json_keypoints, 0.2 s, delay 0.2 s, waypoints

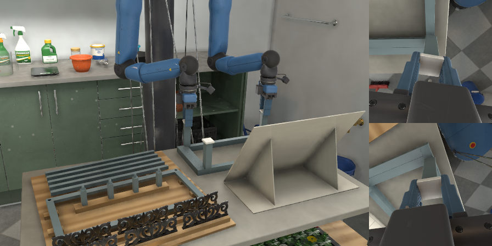R 315 -109 980, 1 0 -100, -93 37 0, 33. L 379 244 982, -1 0 -100, -93 37 0, 33. Base. Camera 1411 -827 1492, -78 50 -37, 53 85 2
{"right": {"points": [314.7, -109.3, 1099.7, 340.0, -119.3, 979.9, 290.6, -99.5, 979.6]}, "left": {"points": [379.7, 244.7, 1102.3, 354.3, 254.0, 982.4, 403.8, 234.3, 982.3]}, "base": [0.0, 0.0, 0.000]}

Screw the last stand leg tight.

{"right": {"points": [314.2, -110.0, 1099.7, 344.2, -133.5, 979.8, 284.8, -87.1, 979.5]}, "left": {"points": [379.5, 244.6, 1103.3, 349.0, 267.2, 983.4, 408.5, 221.2, 983.2]}, "base": [0.2, 0.0, 0.000]}
